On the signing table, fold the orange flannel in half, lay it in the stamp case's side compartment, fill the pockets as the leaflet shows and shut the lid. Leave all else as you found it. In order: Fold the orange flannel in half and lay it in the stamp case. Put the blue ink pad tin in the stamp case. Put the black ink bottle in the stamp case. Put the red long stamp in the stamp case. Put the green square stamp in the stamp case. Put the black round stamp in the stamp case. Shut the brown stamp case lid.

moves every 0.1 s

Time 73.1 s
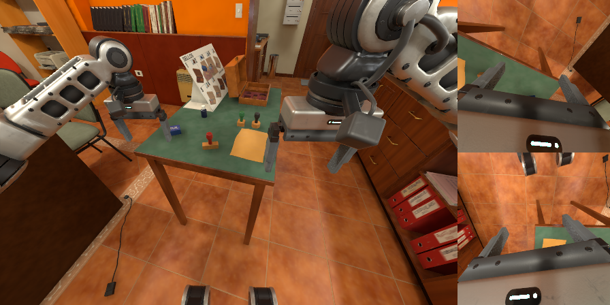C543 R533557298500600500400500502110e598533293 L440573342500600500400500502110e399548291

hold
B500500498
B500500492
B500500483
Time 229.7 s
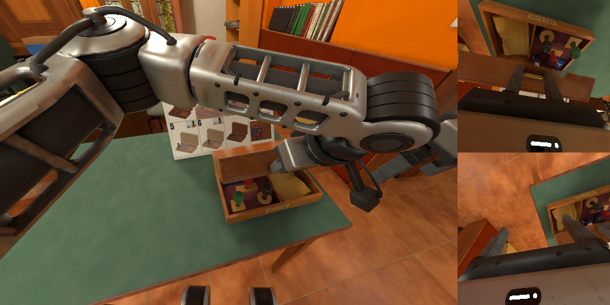C543 R584561297496598520401499484110e630530234 L532568310488588547403500476040e468514302

L501502497501500500500
L502506494502500500500
L502509492502500500500
L503512491503501501500
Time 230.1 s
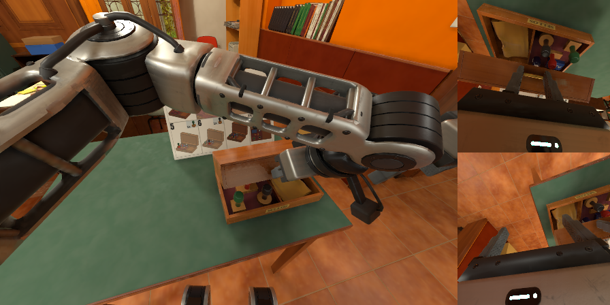C543 R584561298496598520401499484110e630530234 L532571308488586549403500476040e470515301

L503514490504500501500
L502516490504500501500e512503496
L502517490504501500500
L501518491505501501500
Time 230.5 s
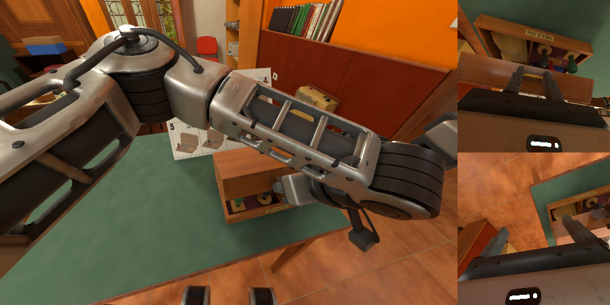C543 R584561298496598520401499484110e630530234 L533579304487582555403501476040e475517300

L501518492504500501500
L500517493504500501500
L501516494503500501500e508519499
L501516495503500501500e504540503
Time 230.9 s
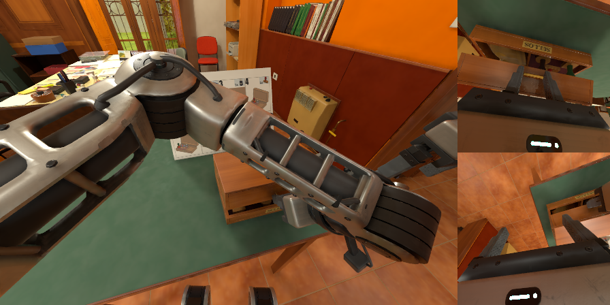C543 R584561298496598520401499484110e630530234 L534586301485579560403500476040e480522299

Re500498499 L501514496503500501500e501547503
L500513497503500500500e500542500
L500511498502500500500e500534498
L500509499502500501500e500527497
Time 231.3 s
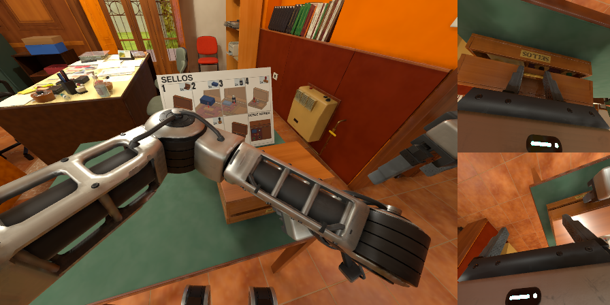C543 R584561297496598520401499484110e630531234 L534592300484576563403500476040e480540299

L500507499e500519497
L499506499501500500500e499514498
L499505500e498511499
L499504500e499507499
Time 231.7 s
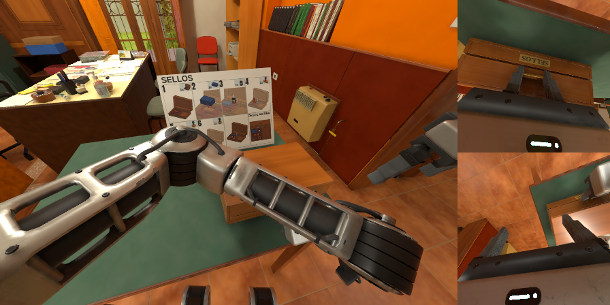C543 R584561297496598520401499484110e630530234 L535594299484575564403500476040e480547298

L499502500e500504499
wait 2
L499500500
hold
L500501500
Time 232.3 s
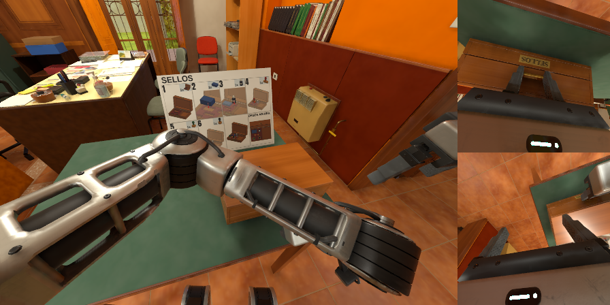C543 R584561298496598520401499484110e630530234 L535595299484575564403500476040e480548297

L500502499
hold
L500502500
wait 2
L500502500499500500535
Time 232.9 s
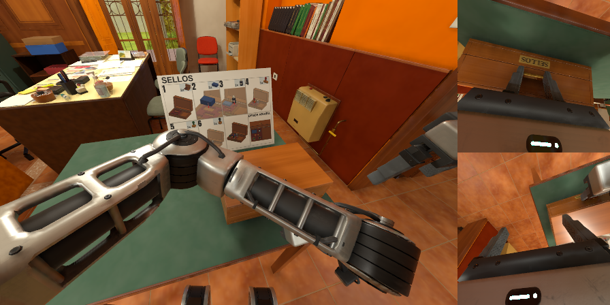C543 R584561298496598520401499484110e630530234 L535595299484575565403500476046e480548297

L500501500
L500499500
L500498500e499494502
L500498499499500500500e500491502
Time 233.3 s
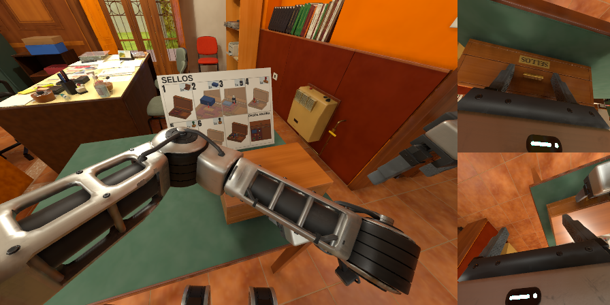C543 R584561297496598520401499484110e630530234 L535595299484575564403500476075e480547298

L501497499498500499500e500491502
L501494497497500499500e500490502
L501492494496500499500e500489502
L502489493495500499500e500487502
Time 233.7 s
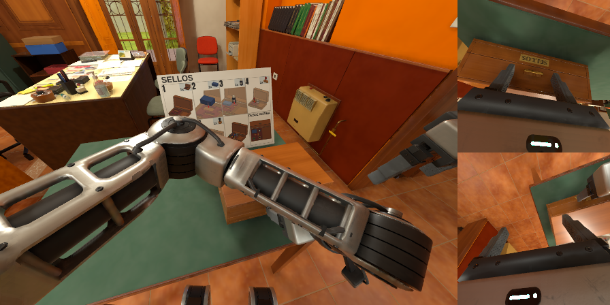C543 R584561298496598520401499484110e630530234 L535592297485579560403500476075e480543298

L501488494495500499500e500484502
L501492496496500499500
hold
hold
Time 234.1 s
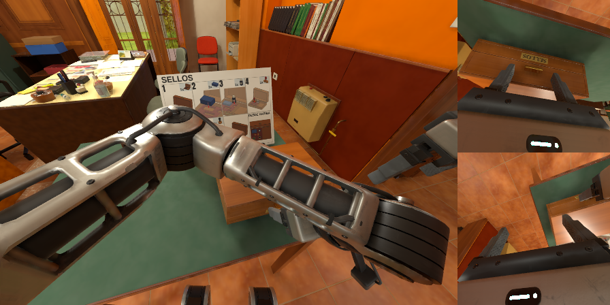C543 R584561298496598520401499484110e630530234 L535589296486581556403500476075e480538299

hold
L499492500498500499504e496489503
L497483500494500499511e493478505
L494474499490500498500e485472507
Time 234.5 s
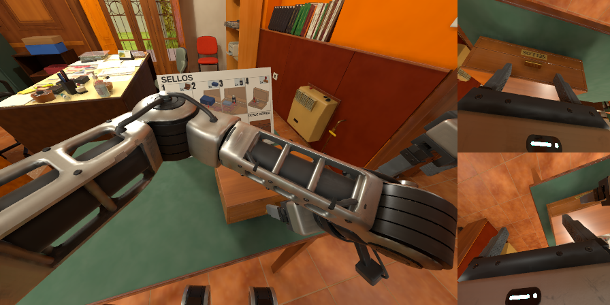C543 R584561298496598520401499484110e630530234 L535584296487585551403500476086e478534300

L489469498488500497507e478468509
L484470499487500497500e472467509
L479475501487500497506e467468508
L472479506487500497500e458470507
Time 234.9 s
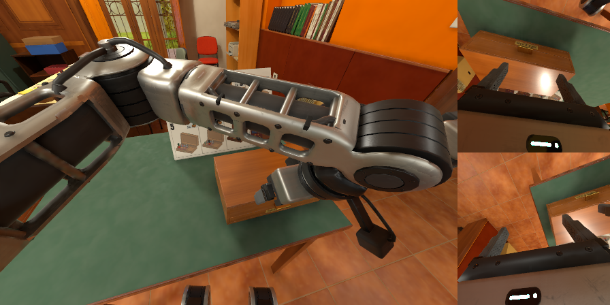C543 R584561298496598520401499484110e630530234 L527572296492594534403500476099e467520304

L465480511487500497506e450481507
L460482515488500497500
L456486517489500497505
L456490514490500498500
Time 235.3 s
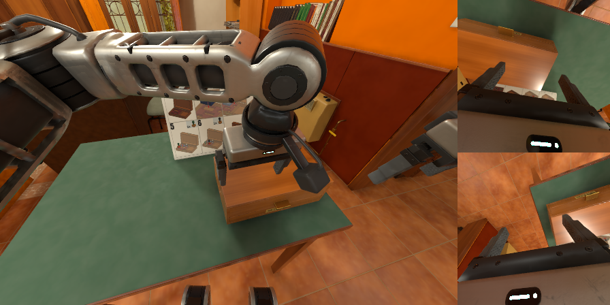C543 R584560298496598520401499484110e630530234 L509565302497598518403501476110e443516306

L457493509492500499500
L458495506494499499500
L458497505494499499500
L457498503494500499500
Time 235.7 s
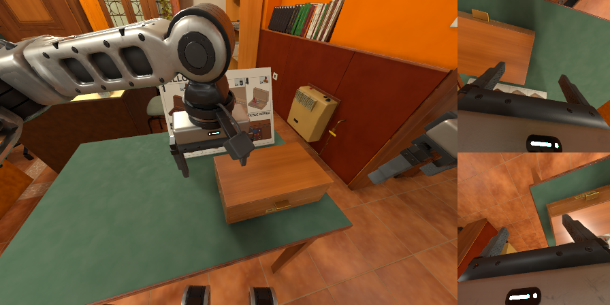C543 R584561298496598520401499484110e630530234 L491563305499600508403501476110e423520304

L455500500495500500500
L454501498496500500500
L454500497496500500500
L454499497497500500500e458504472
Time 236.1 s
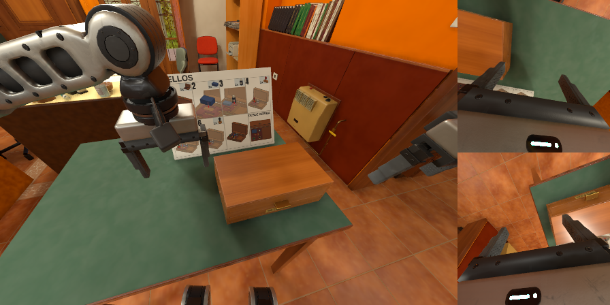C543 R584561298496598520401499484110e630530234 L471563304500600501403500476110e403524295

L457498497497500500500
L465498497
L474499497
L485499498
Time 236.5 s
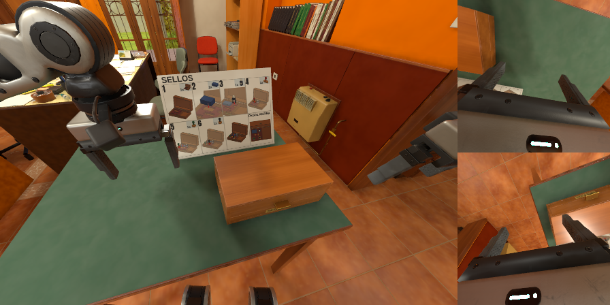C543 R584561298496598520401499484110e630530234 L457562303501600500403500476110e390526284

hold
hold
hold
hold
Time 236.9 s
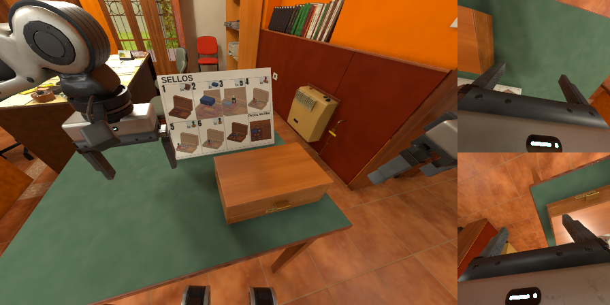C543 R584561298496598520401499484110e630530234 L456562303500600499403500476110e389526283

hold
hold
hold
hold
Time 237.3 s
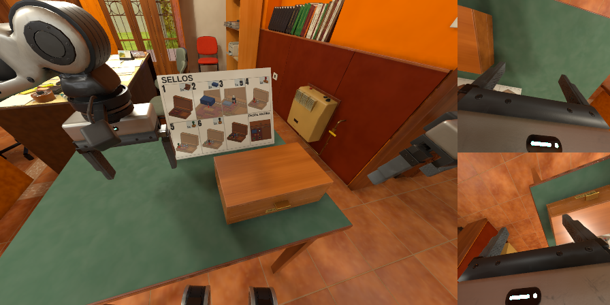C543 R584561298496598520401499484110e630530234 L456562303500600499403500476110e389526283

hold
hold
hold
hold
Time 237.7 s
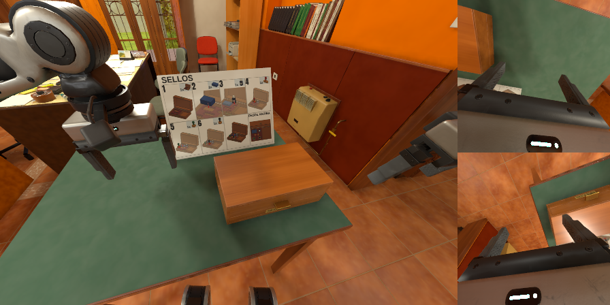C543 R584561298496598520401499484110e630530234 L456562303500600499403500476110e389526283

done
